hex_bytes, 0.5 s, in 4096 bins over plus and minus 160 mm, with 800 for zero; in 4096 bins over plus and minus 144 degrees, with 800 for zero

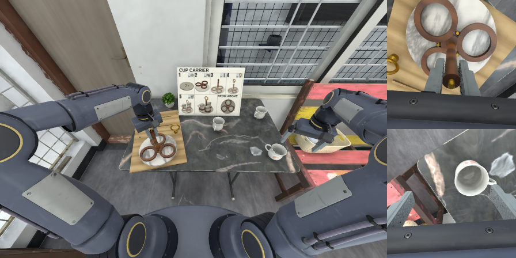R 454 460 322, 0 100 0, -91 0 41, 110. L -191 472 385, 0 100 1, -82 0 -58, 20. Base. Head 0 48. Camera 896, 0 75 67, 100 0 0

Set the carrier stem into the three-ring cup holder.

8008008008008008000008047FA81E800800800FF4800800800800800
